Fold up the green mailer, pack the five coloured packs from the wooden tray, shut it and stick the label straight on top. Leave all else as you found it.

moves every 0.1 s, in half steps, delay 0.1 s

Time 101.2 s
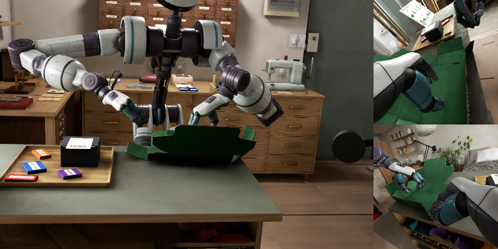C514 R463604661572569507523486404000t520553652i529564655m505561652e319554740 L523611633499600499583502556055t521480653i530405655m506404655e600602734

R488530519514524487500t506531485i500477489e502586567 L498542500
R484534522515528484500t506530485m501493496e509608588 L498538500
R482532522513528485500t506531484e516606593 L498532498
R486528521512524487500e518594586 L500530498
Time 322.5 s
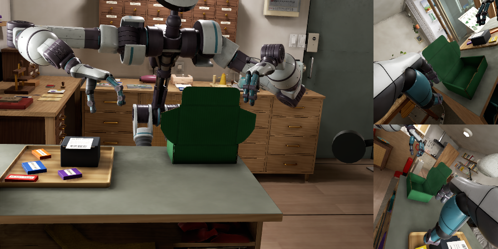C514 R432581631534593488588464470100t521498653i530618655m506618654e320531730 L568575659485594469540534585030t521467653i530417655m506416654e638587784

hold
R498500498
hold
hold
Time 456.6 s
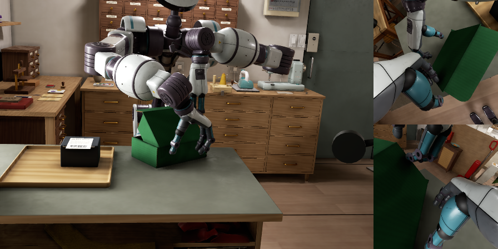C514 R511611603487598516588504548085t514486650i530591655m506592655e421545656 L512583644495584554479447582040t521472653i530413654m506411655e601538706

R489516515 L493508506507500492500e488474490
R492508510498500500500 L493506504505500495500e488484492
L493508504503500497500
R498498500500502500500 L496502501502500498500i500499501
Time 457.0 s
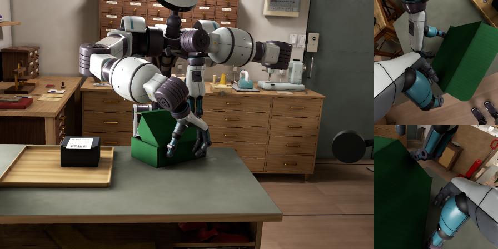C514 R510613606486598515588505548085t514486650i530591655m506592655e418545657 L511584645498583556477445580040t521472653i529411654m506411655e598535704

R495502503502504500500 L500504502
R489500504500506500500 Li501500501
R485498507500508500500
R481500506500512500500
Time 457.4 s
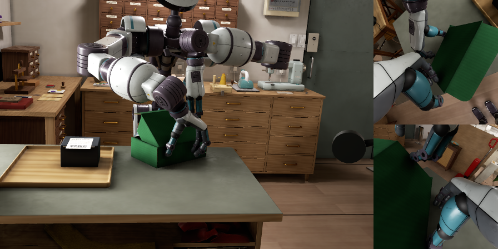C514 R508613606487598516589505545085t513486650i530591655m506592655e414545657 L511584645498582557476445580040t521472653i530412655m506411655e598535704

R480500504500512500500t501500501
R480500502500514498500t501501501 Li500499500
R480500502500516498500t501500500
R480500502500516500500
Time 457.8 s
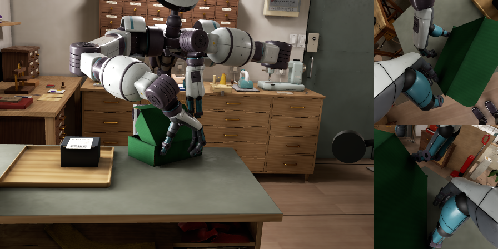C514 R504613607489598517593504535085t514486651i530591655m506592655e406545659 L511584645498582557476445580040t521472653i530411655m506411655e598535704

R480500504500516500500e461492508
R481500506502516500500t500498499e459492511
R481500506502516500500t501503501 Li500501500
R483500506500516500500t501505502
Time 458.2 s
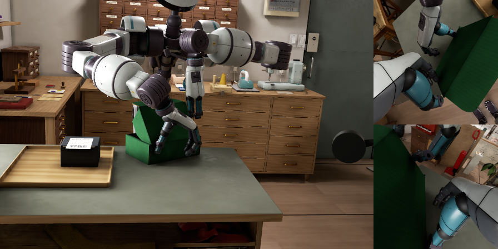C514 R500613608491598519597504525085t514486650i530591655m506592655e398544661 L511584645498582557476445580040t521472653i530411655m506411655e598535704

R483502506500516498500
R483500508500516498500t501505502
R483500508500514500500t502505501
R487500505500512500500t501503500
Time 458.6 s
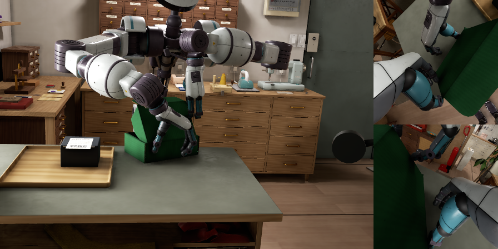C514 R497613610493598519599504514079t514492653i530591655m506592655e391544663 L511584645498582557476445580040t521472653i530412655m506411655e598535704

R490500502500510500500t501499499
R494500501t501503501
Rt502504502
hold
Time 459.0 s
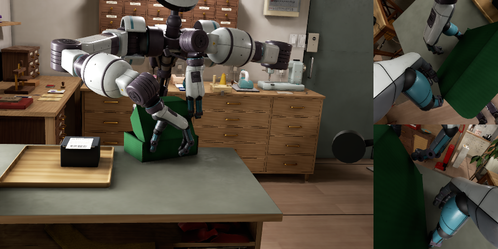C514 R496613610494598520599505510076t515495653i530591655m506592655e389543664 L511584645498582557476445580040t521472653i530412655m506411655e598535704

Rt501501501
Rt499492497
Rt498485495
Rt498480492
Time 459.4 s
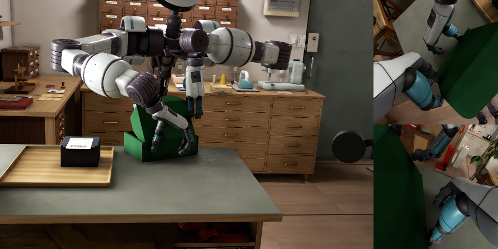C514 R496613610494598520599504510080t515491652i530591655m506592655e389543664 L511584645498582557476445580040t521472653i530412655m506411655e598535704

Rt499489496 L498498500
Rt500498500
Rt501512504
Rt501514505
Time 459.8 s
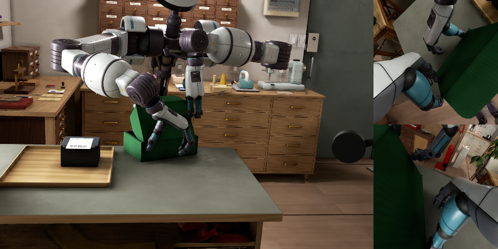C514 R496613610494598520599504510088t513483650i530591655m506592655e389543664 L511584645498582557476445580040t521472653i530412655m506411655e598535704

Rt501507502
R501492494t500498500
R501474484t500494498
R487458470498500498500e503478497
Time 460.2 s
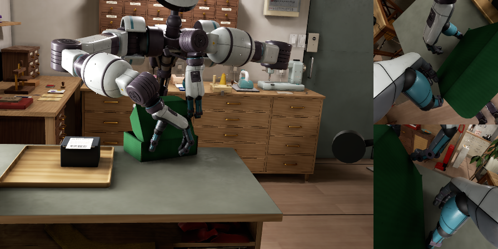C514 R496611609494598520599504510083t514488652i530591655m506592655e389543663 L511584645498582557476445580040t521472653i530412655m506411655e598535704

R463448459496498499500e490474502
R436446450493498497500e477476507
R419446448493496495500e470480511
R408448454491494496500t500499500e459480517
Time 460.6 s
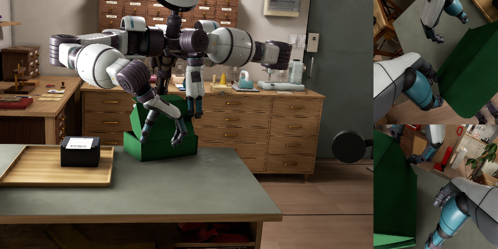C514 R485600599496599515599502511085t514486651i530591655m506592655e385538665 L511584645498582557476445580040t521472653i530412655m506411655e598535704

R399454468487492497500e444484524 L500502500
R394462492485490495500e424488537
R389474516484490493500e405492551
R389482534484490493500e393496566
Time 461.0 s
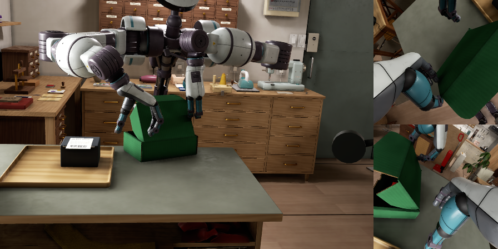C514 R464592596499600505598500517086t514485651i530591655m506592655e370535672 L511584645498582557476445580040t521473653i530412655m506411655e598535704

R391486544482490494500e396500569
R395486553480488492500e393502582
R399496565479486490500e393504593
R413500580477484489500e397506602
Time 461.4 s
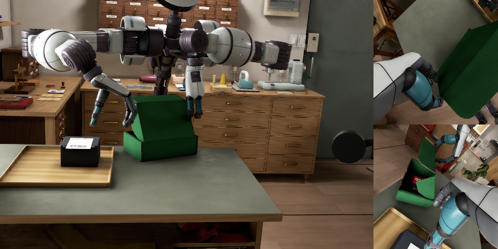C514 R442590606505599490597498526086t514485651i530591655m506592655e348536689 L511584645498582557476445580040t521473653i530412655m506411655e598535704

R430504595475484489500e401502611
R447510607473484487500e410498615
R462522617475482487500
R472526617473482487500
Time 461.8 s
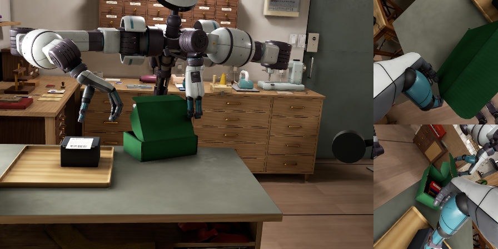C514 R431592627515595472593496537086t514485651i530591655m506592655e329536713 L511584645498582557476445580040t521473653i530412655m506411655e598535704

R480532617473482487500
R495534610475482487500
R518538601477484489500
R545542586481486490500
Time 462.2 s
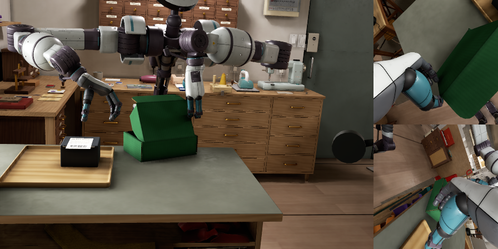C514 R430599649526586457587498549086t514485651i530591655m506592655e318534735 L511584645498582557476445580040t521473653i530412655m506411655e598535704

R568542569486488491500 Li500500499
R581542554488490492500
R584540547490492494500
R585540545490494494500
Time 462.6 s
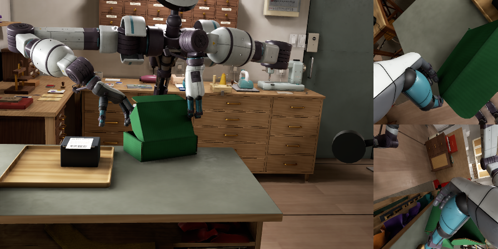C514 R445607661534580450584499555086t514485651i530591655m506592655e319535734 L511584645498582557476445580040t521473653i530412654m506411655e598535704

R589540542490494494500
R588538538491494496500
R586532531491494496500e529524436 Li500500501
R578522518493496495500
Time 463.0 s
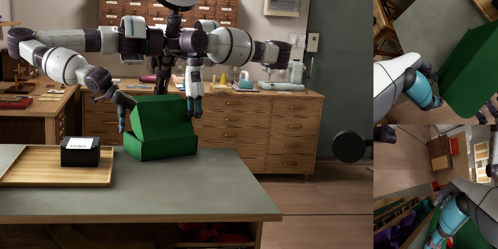C514 R463615668538576447582500558086t514485651i530591655m506592655e324541723 L511584645499582557476445580041t521473653i530412654m506411655e598535704

R563512499
R549508489500498500500
R539508483
R528504486
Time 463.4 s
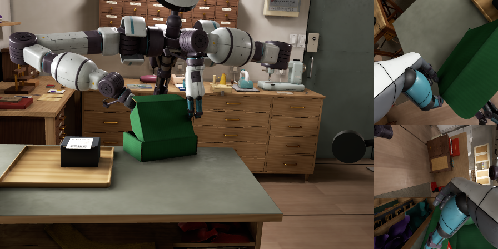C514 R474617667539575446581500559086t514485651i530591655m506592655e330544712 L511584645498582557476445580041t521473653i530412655m506411655e598535704

R512502491
hold
hold
hold
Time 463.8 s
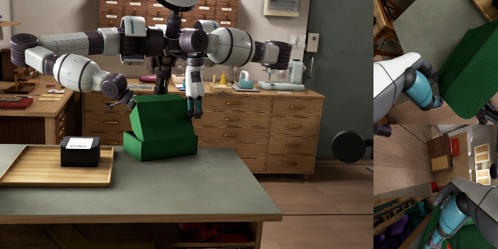C514 R476617666539575446581500559086t514485651i530591655m506592655e332545710 L511584645498582557476445580041t521473653i530412655m506411655e598535704

Li500500499
R501500496
R502500491498498498500
R503502487
R505502487
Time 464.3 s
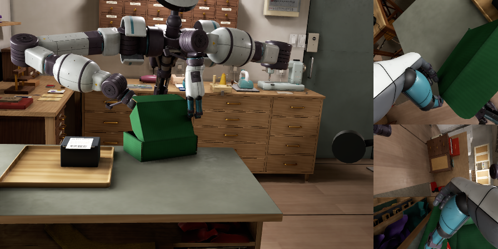C514 R476617665540574446580500560086t514485651i530591655m506592655e332545709 L511584645498582557476445580040t521473653i530412654m506411655e598535704

R507502486 L500500500500504500500
R507500486 L502502498500510500500
R506500489 L502502498500516500500
R508500488 L502500498500520500500i500500501
